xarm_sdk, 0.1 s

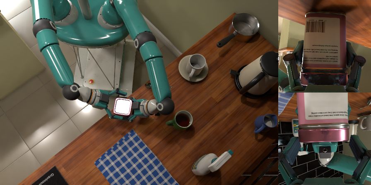R 610 268 119, 6 86 -50, -100 7 0, 96. L 610 271 59, -5 -72 -69, 100 -7 0, 73. Camera 888 349 1139, -32 -2 -95, -8 100 1
right.set_servo_cartesian([609.7, 267.6, 119.3, 179.5, 60.1, -94.2])
right.set_gripper_position(850)
left.set_servo_cartesian([610.3, 270.5, 58.5, -179.7, 46.3, 86.1])
left.set_gripper_position(649)

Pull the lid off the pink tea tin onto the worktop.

right.set_servo_cartesian([610.9, 272.5, 116.0, 179.7, 60.2, -94.2])
left.set_servo_cartesian([610.1, 270.5, 58.9, -179.6, 46.3, 86.2])
left.set_gripper_position(561)
